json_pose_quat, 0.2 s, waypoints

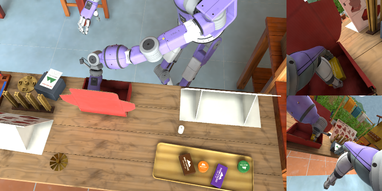R 430 -295 1006, 9 3 -100, 94 33 9, 96, tips 15 -12 123, 21 104 125, 4 106 125, -12 106 121. L 624 -28 827, 3 3 -100, -72 -69 -4, 78, tips 15 0 124, 21 -93 125, 4 -93 125, -12 -93 121. Base. Camera 855 716 2142, -29 -39 -88, -78 62 -2
{"right": {"position": [0.430, -0.295, 1.006], "rotation": [0.028, 0.578, 0.814, 0.038], "gripper": 0.096, "thumb": [0.015, -0.012, 0.123], "index": [0.021, 0.104, 0.125], "middle": [0.004, 0.106, 0.125], "ring": [-0.012, 0.106, 0.121]}, "left": {"position": [0.624, -0.028, 0.827], "rotation": [0.017, -0.920, 0.392, -0.007], "gripper": 0.078, "thumb": [0.015, 0.000, 0.124], "index": [0.021, -0.093, 0.125], "middle": [0.004, -0.093, 0.125], "ring": [-0.012, -0.093, 0.121]}, "base": [0.000, 0.000, 0.000]}

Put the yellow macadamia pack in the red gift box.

{"right": {"position": [0.430, -0.294, 1.007], "index": [0.021, 0.106, 0.125], "middle": [0.004, 0.107, 0.125], "ring": [-0.012, 0.107, 0.121]}, "left": {"position": [0.619, -0.020, 0.877], "rotation": [0.046, -0.921, 0.386, -0.018], "gripper": 0.083, "thumb": [0.015, 0.003, 0.124], "index": [0.021, -0.097, 0.125], "middle": [0.004, -0.098, 0.125], "ring": [-0.012, -0.098, 0.121]}}
